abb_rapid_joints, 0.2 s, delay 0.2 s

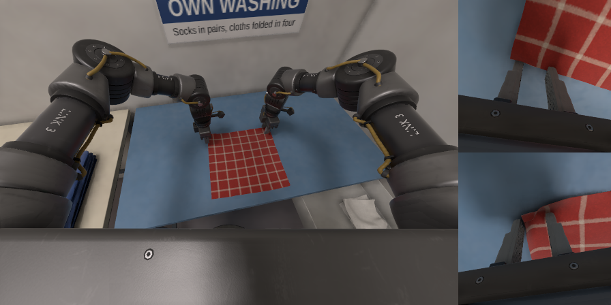R joints 91 11 -126 62 -54 12 45, 652 -186 818, 10 2 -100, -97 -20 -10, 31. L joints 93 6 -126 77 -55 5 -94, 591 113 820, 10 2 -100, -97 -21 -10, 31. Torso joints 735. Base. Head 0 57. Camera 120 0 1417, 54 0 -84, 0 -100 0
T_ROB_R: MoveAbsJ [90.9,11.1,-125.6,62.3,-54.1,12.4,44.8], vmax, fine, tool0;
T_ROB_R: g_MoveTo 30.5;
T_ROB_L: MoveAbsJ [93.5,6.1,-125.6,77.3,-55.4,5.1,-94.3], vmax, fine, tool0;
T_ROB_L: g_MoveTo 30.7;
Set_torso [735.1];
Set_base [0.0,0.0,0.0];
Set_head [0.1,57.2];

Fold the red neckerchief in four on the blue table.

T_ROB_R: MoveAbsJ [90.7,10.5,-125.9,60.5,-53.8,13.3,44.0], vmax, fine, tool0;
T_ROB_L: MoveAbsJ [93.3,5.8,-125.8,76.2,-55.2,5.5,-95.0], vmax, fine, tool0;
